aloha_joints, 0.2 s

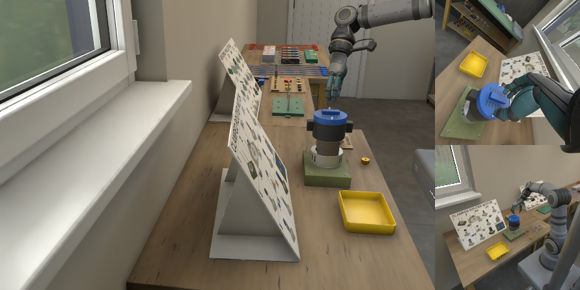R joints 6 6 -14 98 39 78 -99, 435 -20 238, 0 -1 -100, 35 94 -1, 34, tips 13 16 105, 18 62 105, 3 62 105. Torso joints 574. Base. Camera 572 1120 575, 16 -90 -40, -99 -17 -1
[0.107, 0.109, -0.244, 1.717, 0.678, 1.366, -1.727, 0.42, 0.013, 0.016, 0.105, 0.018, 0.062, 0.105, 0.003, 0.062, 0.105, 0.574, 0.000, 0.000, 0.000]

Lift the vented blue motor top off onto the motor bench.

[0.097, 0.265, -0.193, 1.584, 0.667, 1.523, -1.966, 0.42, 0.013, 0.016, 0.105, 0.018, 0.062, 0.105, 0.003, 0.063, 0.105, 0.574, 0.000, 0.000, -0.001]
